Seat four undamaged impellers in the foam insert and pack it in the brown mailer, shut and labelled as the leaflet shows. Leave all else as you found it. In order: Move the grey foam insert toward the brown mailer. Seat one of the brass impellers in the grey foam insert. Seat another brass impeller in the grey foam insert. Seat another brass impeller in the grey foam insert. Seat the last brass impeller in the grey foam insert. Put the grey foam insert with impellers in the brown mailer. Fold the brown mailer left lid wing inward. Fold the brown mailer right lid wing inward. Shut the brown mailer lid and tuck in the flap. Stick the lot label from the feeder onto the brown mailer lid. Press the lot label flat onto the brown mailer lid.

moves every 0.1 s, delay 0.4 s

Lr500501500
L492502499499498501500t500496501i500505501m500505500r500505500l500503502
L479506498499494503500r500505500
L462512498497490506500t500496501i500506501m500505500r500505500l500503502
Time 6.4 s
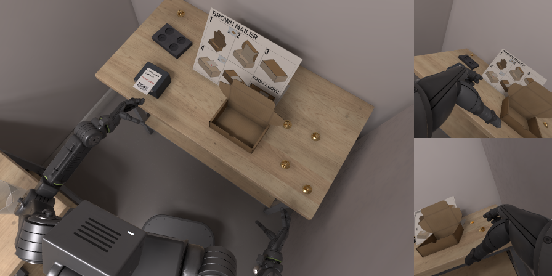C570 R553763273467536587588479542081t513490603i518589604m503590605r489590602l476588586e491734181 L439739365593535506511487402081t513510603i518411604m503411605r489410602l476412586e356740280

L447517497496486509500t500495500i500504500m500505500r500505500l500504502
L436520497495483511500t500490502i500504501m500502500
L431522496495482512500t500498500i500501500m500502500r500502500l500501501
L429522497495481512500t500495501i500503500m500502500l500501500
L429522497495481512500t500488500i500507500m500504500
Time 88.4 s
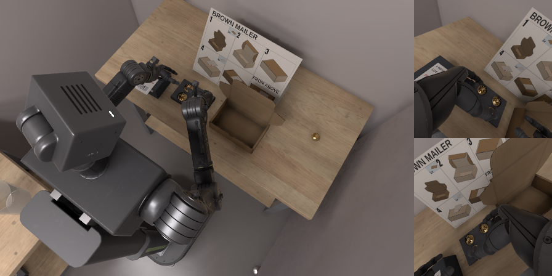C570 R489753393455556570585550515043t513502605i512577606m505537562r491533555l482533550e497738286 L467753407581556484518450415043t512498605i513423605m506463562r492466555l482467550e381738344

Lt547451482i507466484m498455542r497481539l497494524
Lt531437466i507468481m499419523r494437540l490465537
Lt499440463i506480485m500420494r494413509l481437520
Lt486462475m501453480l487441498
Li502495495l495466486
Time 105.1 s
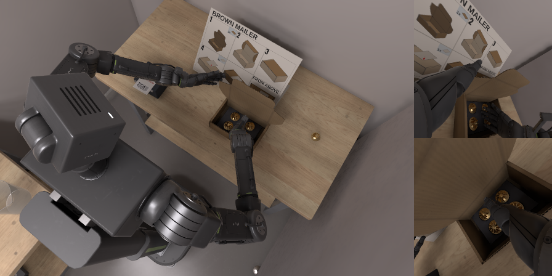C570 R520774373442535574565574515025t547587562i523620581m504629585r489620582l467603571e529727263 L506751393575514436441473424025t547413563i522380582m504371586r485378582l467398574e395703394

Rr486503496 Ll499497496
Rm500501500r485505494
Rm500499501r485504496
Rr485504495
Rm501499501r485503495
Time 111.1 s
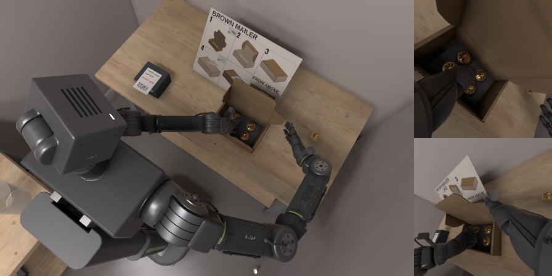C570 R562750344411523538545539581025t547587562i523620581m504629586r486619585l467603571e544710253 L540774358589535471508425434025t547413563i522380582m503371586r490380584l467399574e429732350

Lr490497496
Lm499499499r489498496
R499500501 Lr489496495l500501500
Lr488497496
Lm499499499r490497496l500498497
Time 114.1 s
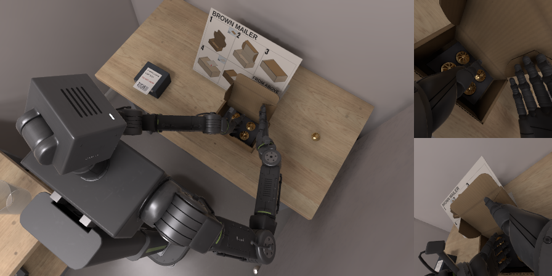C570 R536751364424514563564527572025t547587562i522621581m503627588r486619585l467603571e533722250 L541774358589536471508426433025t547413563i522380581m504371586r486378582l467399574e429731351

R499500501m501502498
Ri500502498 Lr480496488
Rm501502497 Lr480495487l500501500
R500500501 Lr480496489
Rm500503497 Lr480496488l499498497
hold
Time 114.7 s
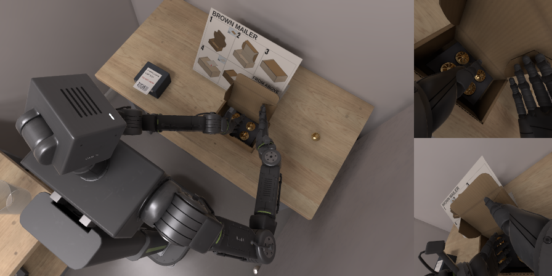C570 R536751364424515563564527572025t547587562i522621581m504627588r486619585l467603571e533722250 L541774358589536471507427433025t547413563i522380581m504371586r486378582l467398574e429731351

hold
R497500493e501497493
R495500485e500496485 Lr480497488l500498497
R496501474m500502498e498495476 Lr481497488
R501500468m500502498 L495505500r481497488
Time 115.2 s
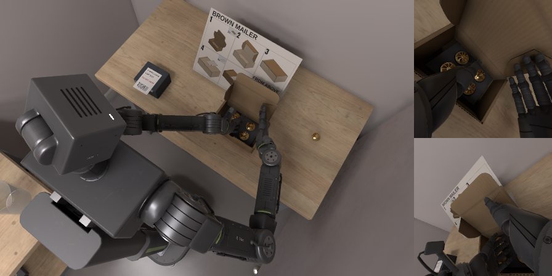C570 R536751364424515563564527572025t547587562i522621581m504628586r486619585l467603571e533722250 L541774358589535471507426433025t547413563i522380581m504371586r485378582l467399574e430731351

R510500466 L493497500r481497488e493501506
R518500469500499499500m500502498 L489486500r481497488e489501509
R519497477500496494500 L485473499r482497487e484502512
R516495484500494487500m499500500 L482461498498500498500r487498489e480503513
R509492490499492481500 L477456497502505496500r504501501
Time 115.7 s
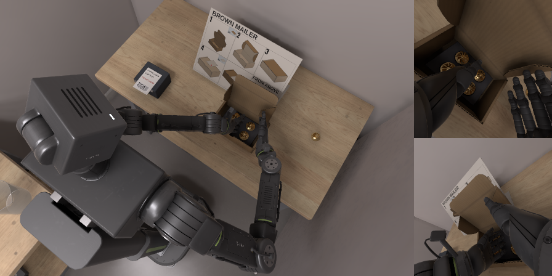C570 R535751356424515563564527571027t547587562i522621581m504630584r486619585l467603571e532721244 L541774358589536471507426433025t547413563i522380581m504371586r485378582l467399574e429731351

R504491493499492477500 L471459496506510493500r513500506
R500490494499492476500 L468470495509514490500r514502509
R499490496499492476500 L468480495510517488500r509501505l500501500
R498490496499492476500 L469487495511519488500r507503505
R499491496498492475500 L470492495512519488500r505502503l499498497
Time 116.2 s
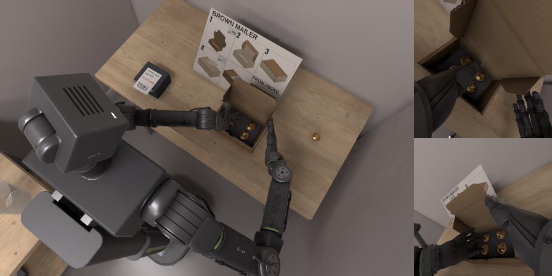C570 R542750348423526558563519575027t547587562i522621581m503631584r486619585l467603571e533717238 L535762358589534470506426433025t547413563i522380581m504371586r470375572l467398574e423732356

R498491496499492475500 L471493495512519487500e463491523
R498491496499492475500 L472495495513519488500
R497490496499492476500 L475496496514519490500
R497491496499492476500 L478497498516518492500l500498497
R497491496499492476500 L484499501518516495500
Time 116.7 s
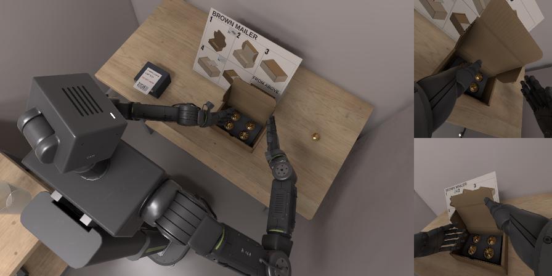C570 R542748346430552549558500582027t547587562i522621581m503631584r486619585l467603571e538710236 L523755356585527454479438425025t547413563i522380581m504371586r484378581l467400575e408732363

R497491496498492475500 L489499502520515497500
R497491496498492475500 L493501503522513500500
R497491496498492476500 L496501504523512501500
R497491497499492476500 L499502505523511503500
R496491498499492476500 L500502505523510503500
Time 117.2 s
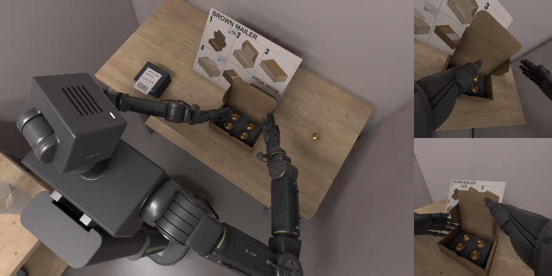C570 R542745344446573542546484587027t547587562i522621581m503631584r486619585l467603571e543701234 L515754355575529441455458422025t547413563i522380581m504371586r485378581l467399574e397728372

R496492499499492476500 L502503505523509504500e512487514
R495492501499492475500 L503503505524508504500e513488512
R495493503499492475500 L504503506524507505500
R495493507499492476500 L504503505524507505500
R495494517499493479500 L504504505524507505500l500501500
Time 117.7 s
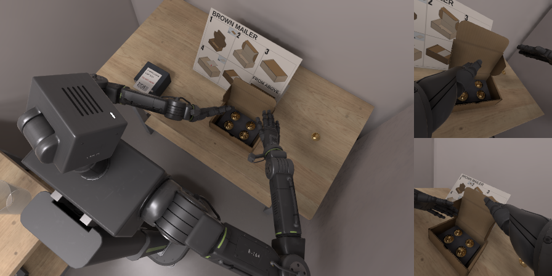C570 R543743343469589535529474592027t547587562i522621581m503631584r486619585l467603571e546696233 L514755357565549442443482420025t547413563i522380581m504371586r485378581l467399574e398723378

R494495528499495483500 L505504506524507505500
R493497539499497489500 L505505506524507505500l500498497
R493498547 L505504506524507505500
R493499552 L505504505524507505500
R492499553 L505504505524507505500
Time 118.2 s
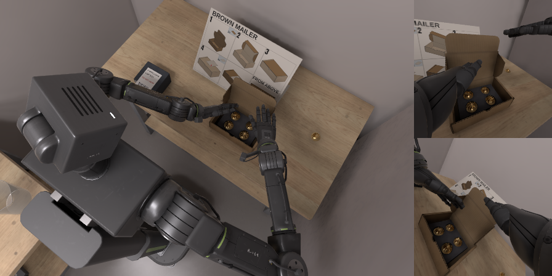C570 R542741346495595531510469595027t547587562i522621581m503631584r486619585l467603571e545698235 L516758359556570455435503424025t547413563i522380581m504371586r485378581l467400575e403719382

R492499548 L505504504524507505500l499498497e517492504
R493499540 L505505504524506505500e518492503
R494499526 L505505504524506505500
L505505504524507505500
L505505504524507505500
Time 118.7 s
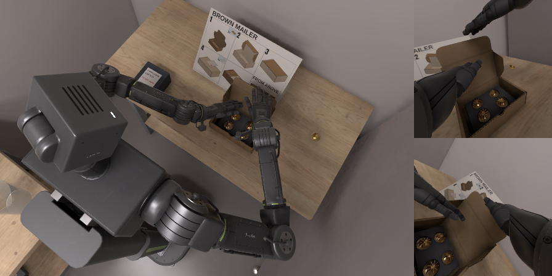C570 R541740365502595530506470595027t547587562i522621581m503631584r486619585l467603571e543711253 L518760362548585476427522435025t547413563i522380581m504371586r485378581l467399574e409716383

L505505503523507505500
L504505503521506504500
L503504503517505504500
L502502502512503502500
hold
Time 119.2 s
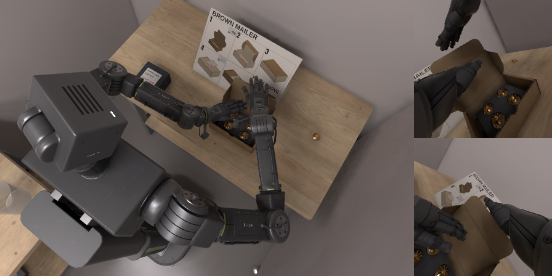C570 R539740373502595531506469595027t547587562i522621581m503631584r486619585l467603571e542715263 L520763365541591501420536452025t547413563i522380581m504371586r485378581l467399574e416714384

L499500500
Ll500501500
hold
Ll500498497
hold
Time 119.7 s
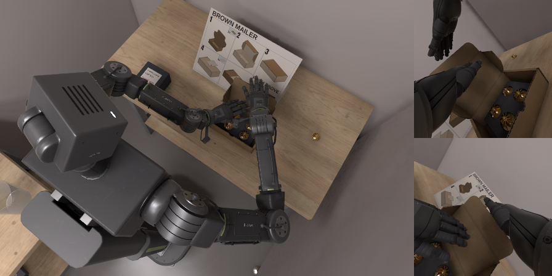C570 R539740373502595531506469595027t547587562i522621581m503631584r486619585l467603571e542715264 L522764366538591516417541463025t547413563i522380581m504371586r485378581l467398574e419713383

hold
L498499500
R499499499 L497499500
hold
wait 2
R502504503 L506499507
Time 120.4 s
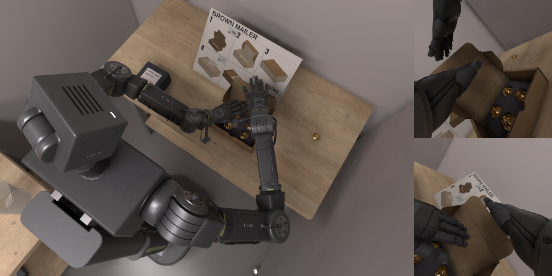C570 R539740373502595531506469595027t547587562i522621581m503631584r486619585l467603571e542715264 L521764366538591517417541463025t547413563i522380581m504371586r485378581l467399574e419713383

R504509507 L513498514e512492503
R503511506 L515498515l500501500e513492502
R500511502501500500500 L511499511
R496513495502500499500 L505499505l499498497
R492515490504500499500 L500499500500500500500
R489516483 L497499497
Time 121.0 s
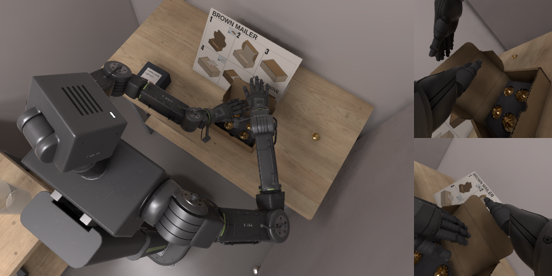C570 R540741374502595531506469595027t547587562i522621581m503631584r486619585l467603571e542716264 L523764368538591517416541464025t547413563i522380581m504371586r485378581l467398574e420713383

R486515478i500499501 L497499496
R485514472498500500500i501498502 L497500497
R484513469493500501500r499502497 L498500498
R485512468487500501500 L499502500
R486509468482500501500i500496505 L501504501
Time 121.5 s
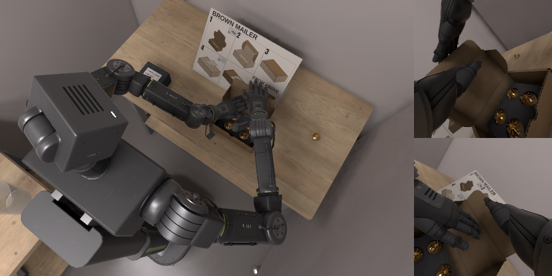C570 R539747373502594534506466594028t547587562i522623578m503631584r486619585l467603571e539718261 L526764370538591517416541464025t547413563i522380581m504371586r485378582l467399574e423711383

R488505471479500501500r499502497 L501507501r498499499
R490501475479500501500i499496504r500500499 L500509501
R492503481484500501500i500496503 L500512501r496500500
R494507487490500501500i501496504r501500500 L499515501l500501500
R495511493i501496503 L500516501r495501502
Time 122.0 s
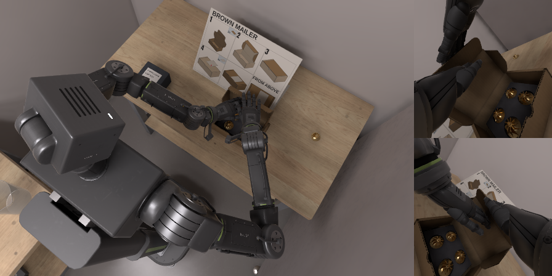C570 R533750361502596527506473596028t547587562i524623578m503631584r485620584l467603571e539717253 L525764369538591517417542464025t547413563i522380581m504371586r487379582l467398574e422712383

R497513496i501497502r500503496 L500516502r495502502l500498497
R498511498i501499500 L500511502r494502502
Ri501500498m501499501r500502497 L500508502r494501501
Ri501501497r500501497 Lr494502502
Ri501502496m501498502r500501497 Lr495502502
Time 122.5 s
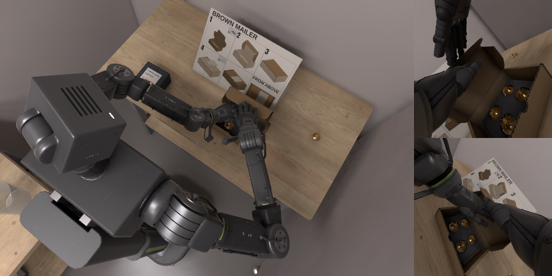C570 R530752354500600509506491599026t547587562i522620582m503631584r485620585l467603571e541715253 L525769369538591517417542464025t547413563i522380581m504371586r488377580l467400576e422715381

Ri501502495m501498503r501501497 Lr495503503
Ri501503494m501497503
Ri500502497m501497503r501499499 L499500502
Ri499499502m501497503r500499498
Ri499498503m501495505r500497502
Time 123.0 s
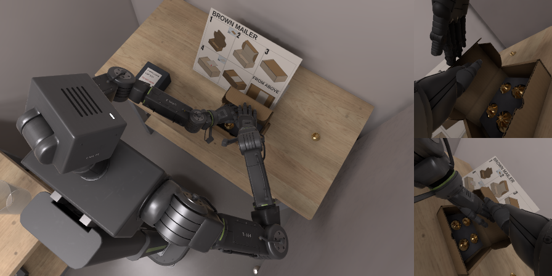C570 R530754353500600508506492599026t547587562i522619583m503631583r485622582l467603571e540716253 L525772369538591517417542464025t547413563i522380581m504371586r485378581l467399574e422716379

Ri500499501m501495505r500499501
Ri500499501m502495505 L497500501l500501500
R499497500i500499502m502494506r500500501 L487501495r497501500
R499493500499501500500m502494507r500500502 L474501488l499498497e482502505
R498491500m501494507r500501501 L458501478r499500499e470505506
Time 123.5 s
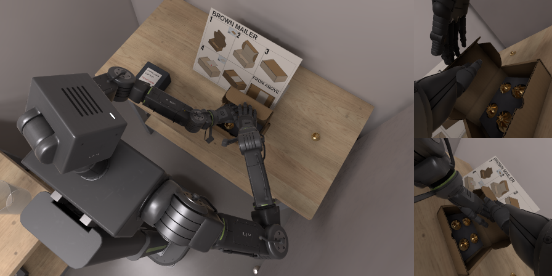C570 R530754353500600508506492599027t547587562i523622580m503632581r485622579l467603571e540716253 L525772369538591517416542464025t547413563i522380581m504371586r484379582l467398574e422716380

R496491498m500494507r500499502 L446500472499501501500r502499499e461506507
R494495494m499494507r500499502 L437498476498500503500r503499499e454502509
R492499490 L433495486497499505500e451495513
R488505484m498495505 L432491502496498508500e450485519
R484512478m498495506 L434487516495496511500e450475523
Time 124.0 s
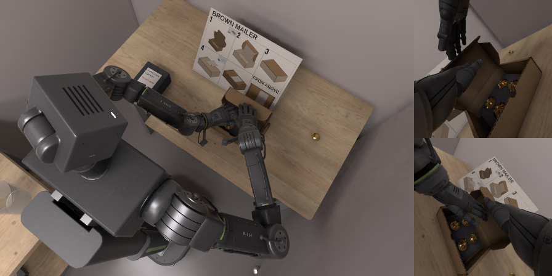C570 R530752353500600508507492599025t547587562i523621581m505629584r485623580l467603571e540715253 L517772366538591517416541464025t547413563i522380581m504371586r482380583l467399574e418717381

R481519473 L439483527494496514500e454467525
R479526470501500500500 L448481532492495516500e463461525
R478534469503500500500m499497504 L470478534491495519500l500501500
R480541471506500500500m499498503 L493476535490496521500
R483542475507500500500m499497503 L510476531490497520500l500498497
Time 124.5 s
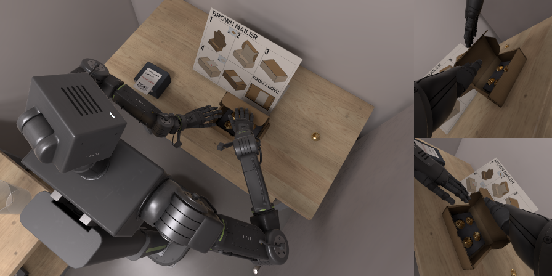C570 R526753348501600508507492599025t547587562i523621582m504627587r486622582l467603571e540715249 L492770364529595513414532460025t547413563i522380581m504371586r485379582l467398574e399714386

R487538481507500500500m499497503 L516478525491497517500
R491527487 L513484516494498511500
hold
hold
Rm499498502
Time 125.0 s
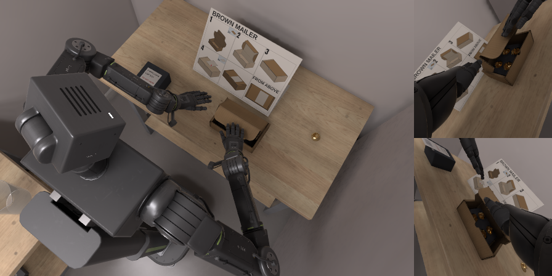C570 R519767338501599515507485599025t547587562i523621582m504627588r486622582l467603571e533716237 L483762377504600503412505453025t547413563i522380581m504371586r485379582l467400575e393700396

hold
L500499500
Rm499498501 L503500500499500500500
L520505499493498499500
Rm499499501 L539511498486496499500e533505496
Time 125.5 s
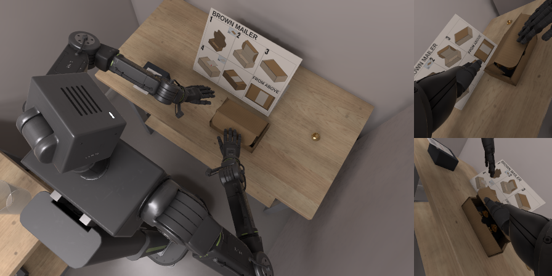C570 R517772336501598518507482598025t547587562i523621582m504628587r486622582l467603571e529717233 L485759380497600499413497452025t547413563i522380581m504371586r485379582l467399574e399695398

Rm499499501 L555516497481494498500l500501500e546508492
R500500500500500500500 L562518496479494498500
L563518493481494498500l499498497
Rr500501499 L559519488484495498500
Rr499501499 L553519480490496498500
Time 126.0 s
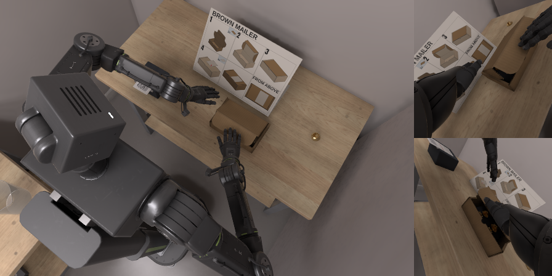C570 R517772336501598518507482598025t547587562i523621582m503628586r485622582l467603571e529717233 L492761379497599490414493450025t547413563i522380581m504371586r485379582l467398574e403696398

Rr499500500 L545521476
Rr500499501 L536524481498499498500l500498497
Rm499499502 L526527491
L518529502
L512529508e519508481
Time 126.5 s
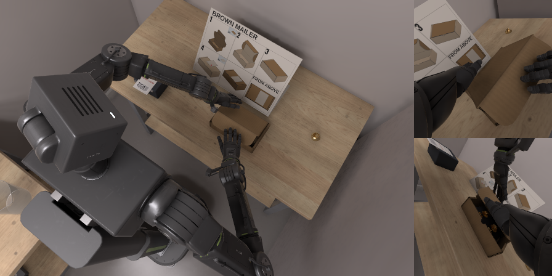C570 R517772336501598518507482598025t547587562i523621582m504628586r485623581l467603571e529718233 L516769374499595468417482447025t547413563i522380581m504371586r485379582l467399574e423700391

L505525506
R499501500m499499501 L500519501502499498500
R498503499 L498512498
R498505499 L497507498502500499500i500499500
R499507501m498499501 L497504498t499499500i500499500
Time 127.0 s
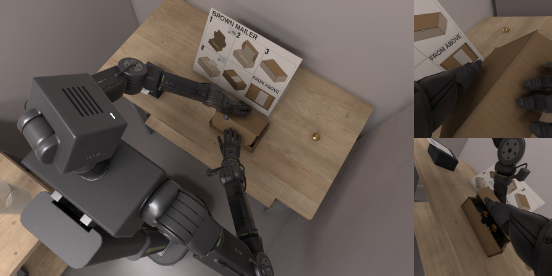C570 R517772336501598518507482598025t547587562i523621582m504628586r485622582l467603571e529718233 L526779372501594466417482447025t547413563i522380581m504371586r485379582l467399574e435706381

R502509504 Li500501502l499500499
R504510507r500500499 L498503499500500500500t500499500i500503503l499500499
R505510508 L498504499500500500500l499500499
R505509508 L498504499501500499500t501500500l499500499
R504509507r499499501 L498505499502500499500l499500499
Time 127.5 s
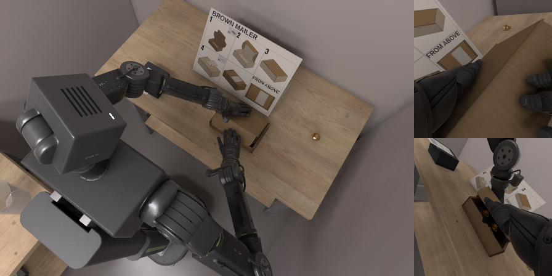C570 R517773336501598519507481598025t547587562i523621582m504628586r485622582l467603571e528718233 L526783372503595469417485447026t547413562i522377579m504371586r485379582l467396571e436707379

R502511505m499500500r499499501 L497506499504500497500l499500499
R500512503r498499501 L498508499506500496500i500503503l499501498
R499513500m501501499 L498509499508500494500t500501501
R497514498r497499501 L498510499510500493500l499501498
R496513497 L498510499511500492500i500504506l499497495
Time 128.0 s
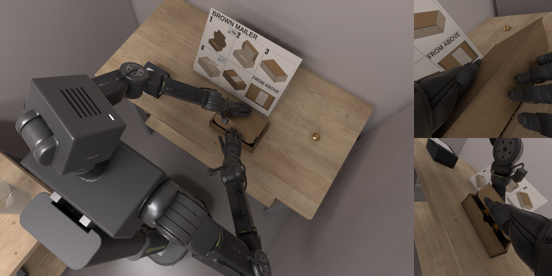C570 R519777338501598519507481598025t547587562i523621582m503628587r487622580l467603571e528720235 L526783372504596472417488446025t547412562i522378579m504371586r485379582l467396571e436708379

R496511497r496500501 L498510500511500492500t499500501i500505506l500497498
R496508496r496500501 L499510500512501492500i500505505l501500503
R496505495 L499510500512500492500i500505505
R494501490r496502498 L499510500511500493500t499500501i500504505
R496497483r496502498 L499509500509500494500i500504505
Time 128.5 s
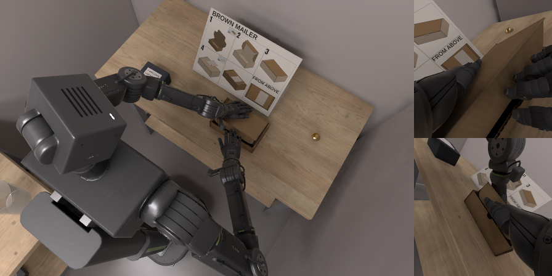C570 R518782337501598519507481598025t547587562i523621582m503629586r487620582l467603571e526721235 L526786373513598484416502445026t547413562i523378579m504371586r485379582l465396567e433712377

R510492470 L499509501510500494500
R527488460r501501498 L499510502511500494500t499501501e498512486
R543485460498500500500r502502498 L500511502513500492500t500501502e498514483
R552482468497500500500 L501512503514500491500t499501502i500505505e499515479
R556481486494501500500r501501498 L501511504516500490500
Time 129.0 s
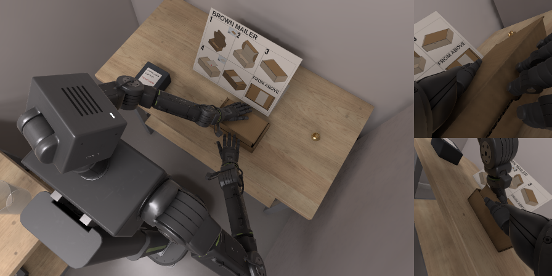C570 R517783333501598518507482598025t547587562i523621582m503629586r483622582l467603571e525721233 L527789374524597498417519447025t547413562i522379580m504371586r485379582l466396571e430718372

R557480501493501500500 L501509505517500489500t499500501
R557480512491501500500 L501507504514500491500
R556480516491501501500r500501499 L500505502510500493500i500504504
R556479518491501501500r500502498 L500503501506500496500
R552480518491501501500r500501498 L499501500503500498500i500503503
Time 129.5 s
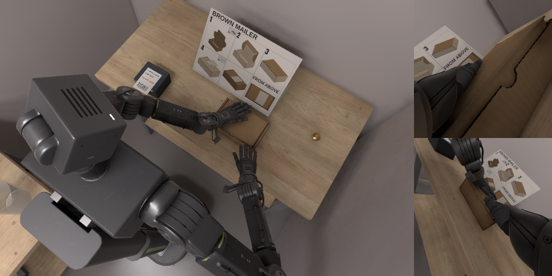C570 R534777321501599515507485599025t547587562i523621582m503629586r485622582l467603571e536704226 L529792376535592515421538452025t547413563i522380582m504371586r485379582l467397571e429724366

R538485514r500502498 L498493500500500500500
Rr500500499 L497484499497500502500t501500500
R507495503 L494472495493500504500i501502502
R500497500r500499501 L490465489490500506500t501500499i501498499
L490472488491500506500i500496496
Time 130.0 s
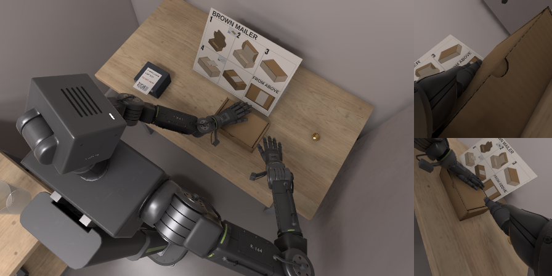C570 R556770327500600502508498600025t547587562i523621582m503629586r485622582l467603571e548694236 L529793377541588524424548457024t546413563i522382583m504371586r485379582l467397571e429727361

L493483491t499500499
Li500498497
Li500498497
hold
Lt499499500
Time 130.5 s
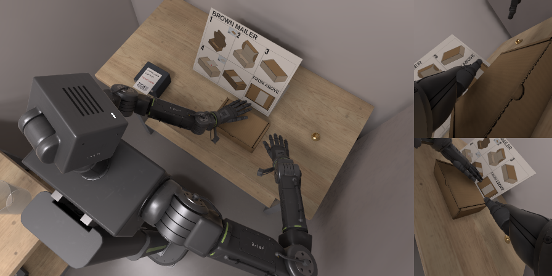C570 R560768328500600500509500600025t547587562i523621582m503629586r485622582l467603571e550693238 L527784374535592516421539452025t547413563i523381583m504371586r485379582l467397571e424725368

hold
hold
Lt501500500
L499499500
R499499500e501502500 Le501501506
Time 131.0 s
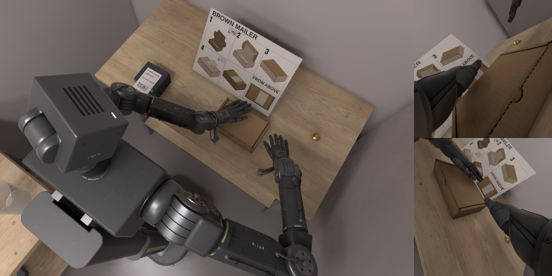C570 R560768328499600500509500600025t547587562i523621582m503629586r485622582l467603571e549693238 L527783374534593515421537452024t546413562i522381584m504371586r485379582l467397571e423724370

Re502504499 Le500505508
Re503507497 Le499509510
Re502508497 Le498512510
R499498499e502509496 L499498500e498513510
Re503511496 Le498515511
Re503512496 Le498517511
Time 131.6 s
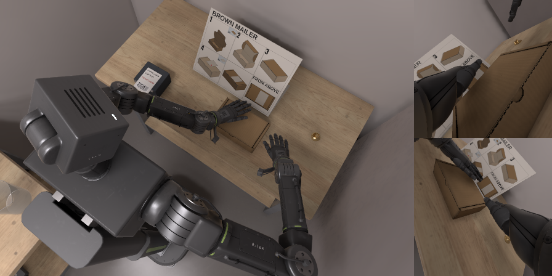C570 R560768328500600500509500600025t547587562i523621582m503629586r485622582l467603571e550694238 L527783374534593515421537452024t547413562i522381584m504371586r485379582l467397571e423724371

Re503513496 Le498518512
Re503514496 Le498519512
R498499500e502515496 Le499519511
Re502515496 Le499518511
Re502515496 Le500518510
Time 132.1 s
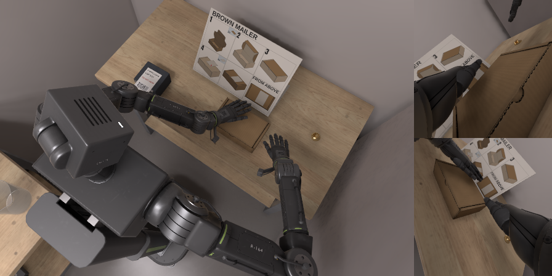C570 R560768328500600501509499600025t547587562i523621582m503629586r485621582l467603571e551697236 L527783374534593515421537452024t547413562i522381584m504371586r485379582l467397571e422730375

Re501515497 Le500517510
Re501515497 Le501517509
Re501514498 Le501515508
Re501513498 L498500500e501513507
R499500500e500511499 Le501511505
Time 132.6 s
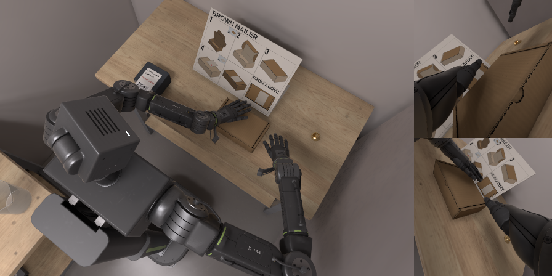C570 R560768328500600501509499600025t547587562i523621582m503629586r485621582l467603571e552702234 L527782374534593515421537452024t547413562i522381584m504371586r485379582l467397571e421737379

Re500510498
L499500499
hold
hold
hold
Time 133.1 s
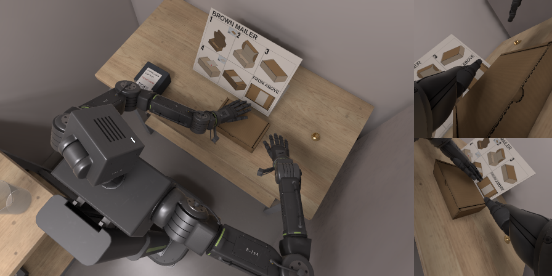C570 R560768328500600501509499600025t547587562i523621582m503629586r485621582l467603571e552707233 L527783374534593515421537452024t547413562i522381584m504371586r485379582l467397571e421743382

R500497505504499500500 L487493502501499498500
R502494512508496500500 L474486505502499496500
R504489520513494500500 L458477509504498493500
R506486526517492500500 L447472511505497491500e448497516
R507485529519491501500 L440470513505496490500
R508486531520490501500 L436470513505496490500
